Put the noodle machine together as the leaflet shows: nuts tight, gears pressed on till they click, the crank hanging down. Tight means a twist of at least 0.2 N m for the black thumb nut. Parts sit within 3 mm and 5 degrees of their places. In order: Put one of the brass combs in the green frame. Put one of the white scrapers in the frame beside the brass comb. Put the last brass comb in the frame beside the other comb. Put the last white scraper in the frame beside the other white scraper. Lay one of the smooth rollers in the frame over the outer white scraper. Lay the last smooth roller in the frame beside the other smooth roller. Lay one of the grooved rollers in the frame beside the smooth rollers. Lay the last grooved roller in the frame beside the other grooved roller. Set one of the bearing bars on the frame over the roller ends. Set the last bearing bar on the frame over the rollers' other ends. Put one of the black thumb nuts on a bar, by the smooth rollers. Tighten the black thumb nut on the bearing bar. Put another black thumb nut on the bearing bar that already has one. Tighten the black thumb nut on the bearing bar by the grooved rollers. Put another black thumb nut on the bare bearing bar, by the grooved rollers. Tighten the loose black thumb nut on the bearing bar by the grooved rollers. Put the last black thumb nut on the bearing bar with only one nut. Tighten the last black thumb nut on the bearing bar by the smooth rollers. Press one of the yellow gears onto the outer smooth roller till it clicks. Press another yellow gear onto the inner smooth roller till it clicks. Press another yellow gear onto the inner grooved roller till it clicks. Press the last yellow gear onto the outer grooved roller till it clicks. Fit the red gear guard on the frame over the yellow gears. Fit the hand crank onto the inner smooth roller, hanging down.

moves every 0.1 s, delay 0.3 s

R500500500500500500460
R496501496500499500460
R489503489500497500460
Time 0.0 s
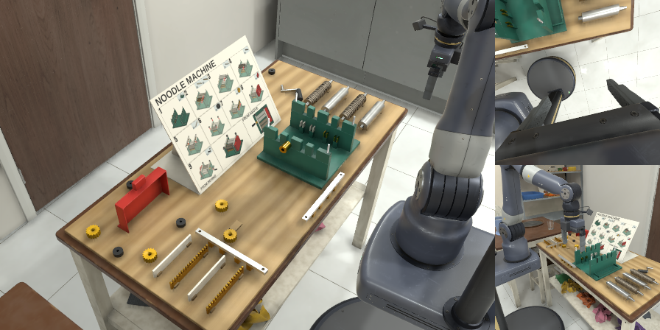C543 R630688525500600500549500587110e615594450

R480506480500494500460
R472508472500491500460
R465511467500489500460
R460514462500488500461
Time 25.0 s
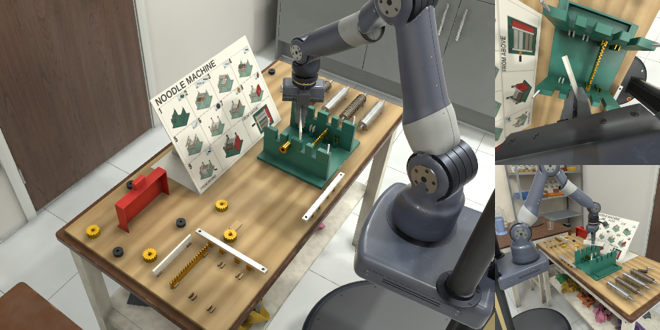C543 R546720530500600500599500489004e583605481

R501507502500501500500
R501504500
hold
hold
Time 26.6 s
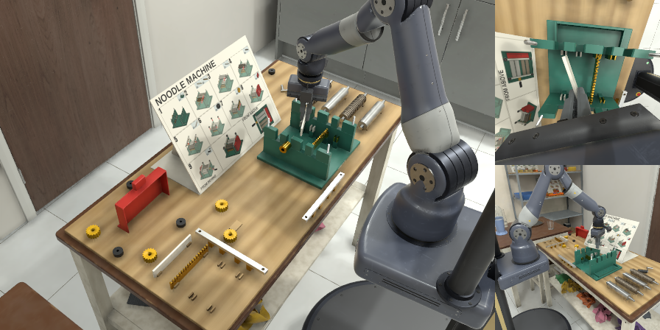C543 R549724536500600500597500477004e582607485

R500525500500511500500
R500525500500517500500
R500517500500518500500
R500510500500517500500
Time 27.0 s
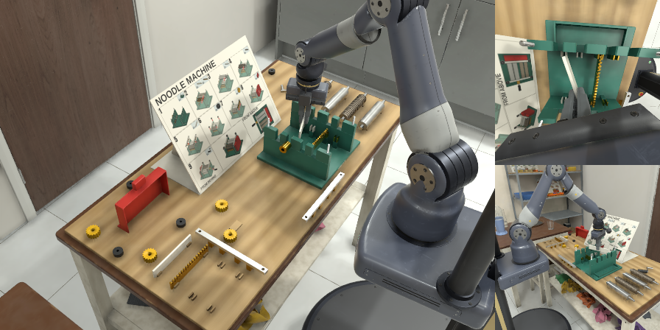C543 R548730536500600500596500471004e580611489

R500506500501513501500
R500507500501510500500
R501506500500506500500
R501504500
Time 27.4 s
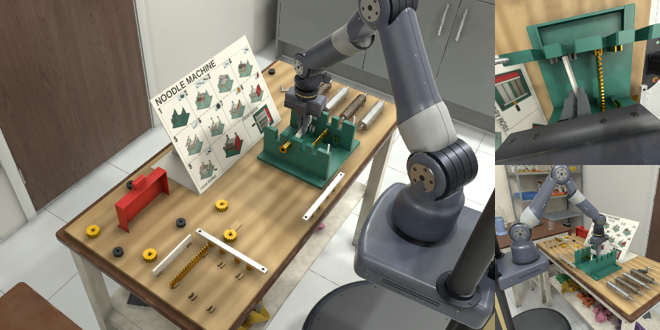C543 R548737536500600500585500448004e578613492

R502502500
R502502499
R502503498
R503503498
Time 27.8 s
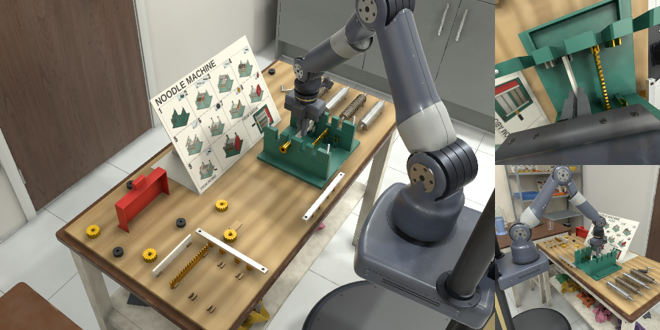C543 R548739537500600501581500442004e577614493

hold
hold
R502504498
hold
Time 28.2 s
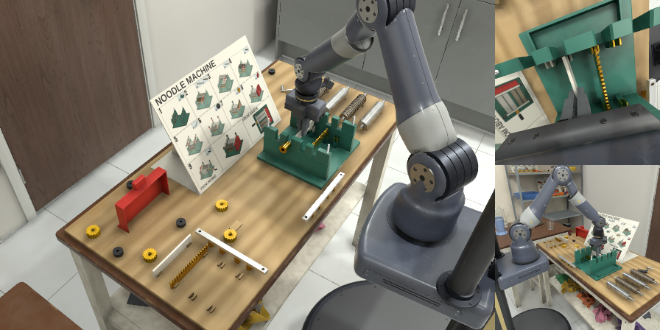C543 R548739537499600501581501442004e577614492

R502505498
R502507498
R502510498
R502513499
R502516499
R502518499
R502519499
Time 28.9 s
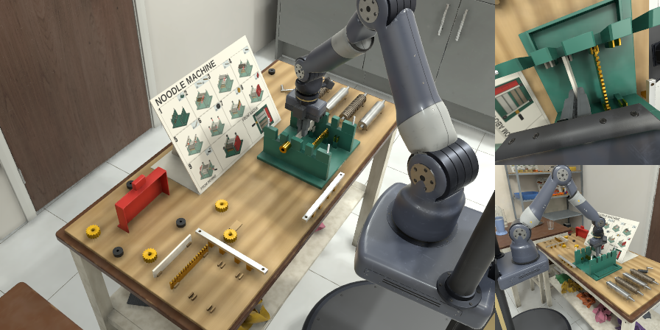C543 R548739537499600501581501442004e577614493

hold
hold
hold
R501500499499500500515
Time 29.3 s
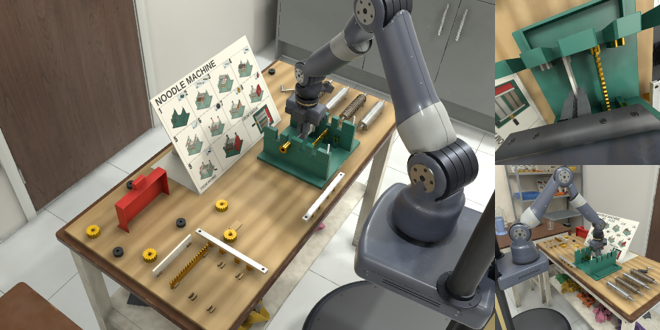C543 R549744536500600501581500442004e576617495

R501500499499500500511
hold
R500499500
R500498500
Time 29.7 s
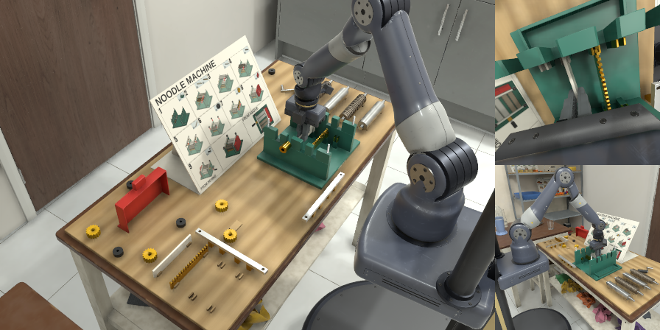C543 R549744536501600500581500442015e576617495

R500490500
R501480500500499500500
R500470499501496500500
R500464498500493500500
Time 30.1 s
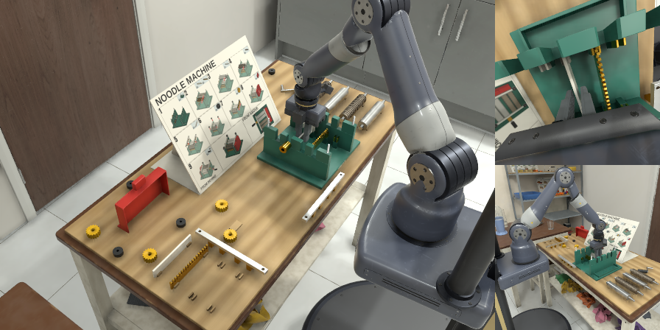C543 R549743536500600500581500442015e576616494

R497465495500488500500
R493471489500483500517
R484480476500476500500
R475487464500469500500
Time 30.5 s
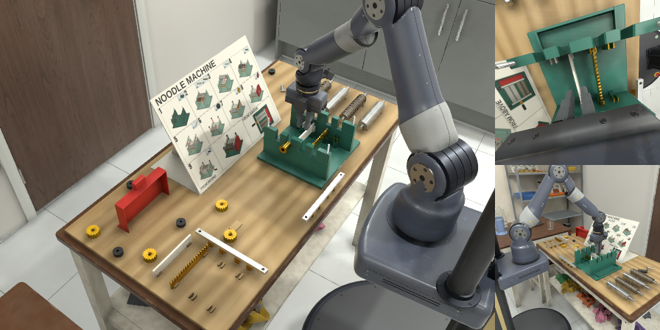C543 R548729536500600501587500451015e580609487

R469496455499465500500
R466502451499463500500
R466505449500462500500
R467504449500462500500
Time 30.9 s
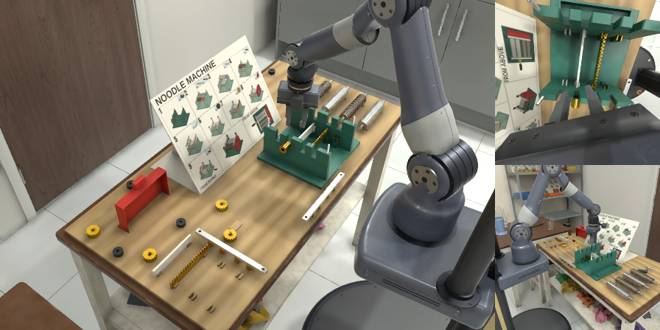C543 R538723522500600501600500493032e578604477

R466504448499462500500
R466504448499463500500
R466504447499462501500
R468503448499463501500
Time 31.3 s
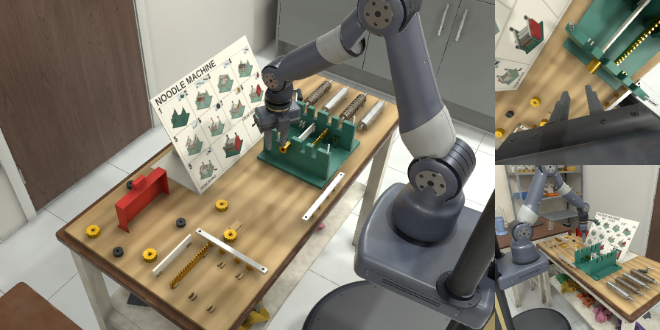C543 R523725500501600501587499548032e571604467

R466504449500463500500
R465504450500463500500
R465504450499463500500
R466503449499463501500
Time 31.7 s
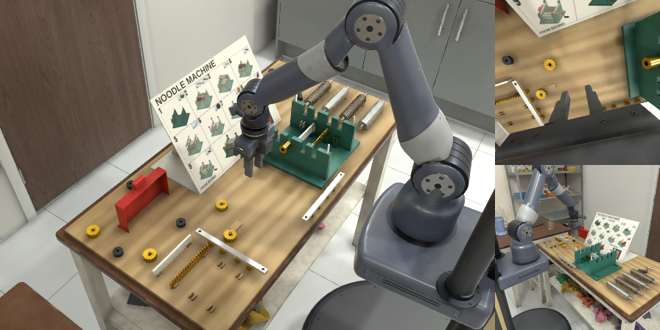C543 R507726477500600501547499588032e562606458

R467502448499463501500
R467501448499463500500
R467502449500463500500
R467504450500463501500
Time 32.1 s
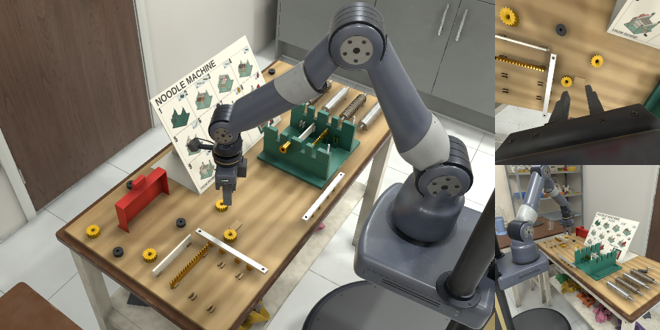C543 R492728454500600501492499600032e553611447

R471510456499465501500
R475517463499468500500
R484522477500475500500
R492524488500482501500
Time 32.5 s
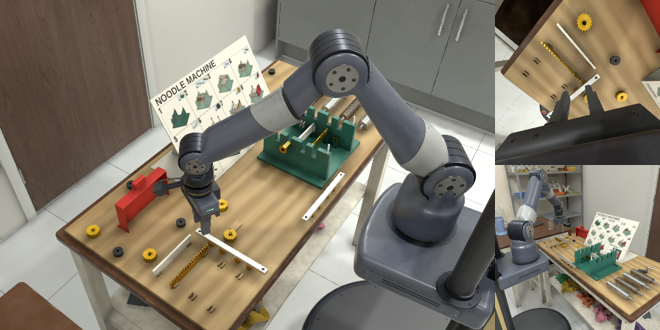C543 R477731433500600501440500580032e544620437

R497519497499489501500
R499513500499495500500
R501506502500498500500
hold
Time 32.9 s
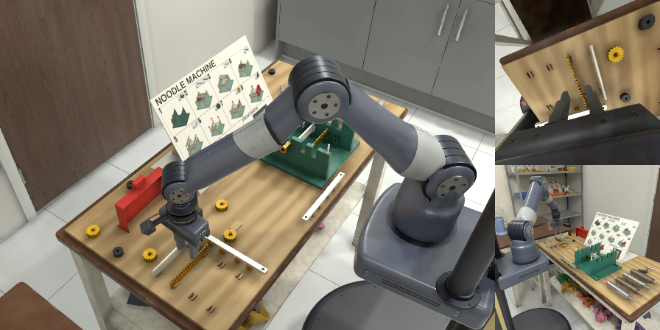C543 R472740426500600501420500559032e538628433

R501499500
hold
R501500500
R502506501
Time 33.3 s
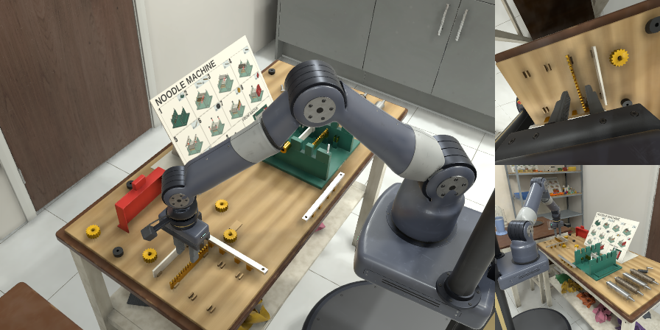C543 R472742426500600501418500558032e537629433

R503514501
R502520501499501501500
R502522501
R501518501
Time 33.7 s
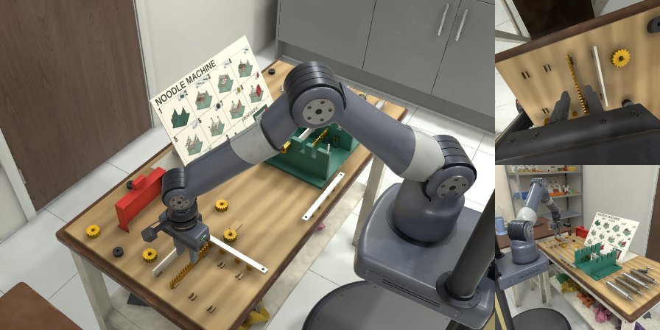C543 R472746426500600500419500558032e536631433

R501513500
R501506500
hold
hold
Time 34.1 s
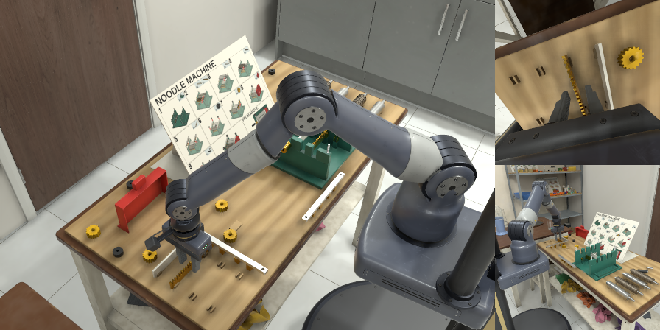C543 R472753426500600500419500559032e533635433

R501499500500500500468
hold
hold
hold
hold
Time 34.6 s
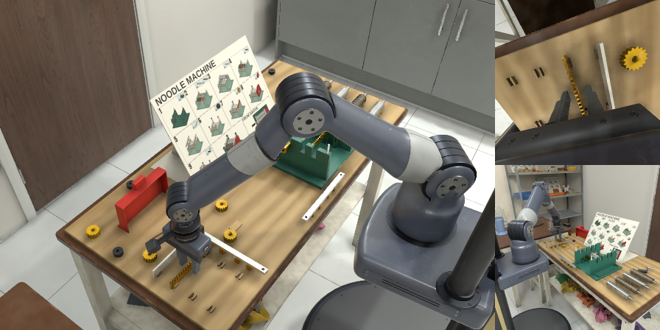C543 R473754426500600500419500559023e533636433

hold
R501498501
R501493501
R501487501
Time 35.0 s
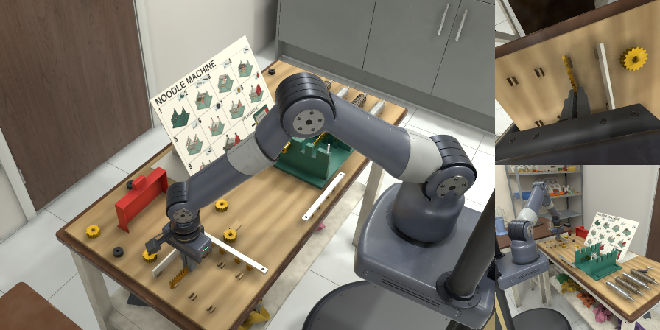C543 R473754426500600500419500559005e533636433

R500485500
R500487500
R500491500
R501496501
hold
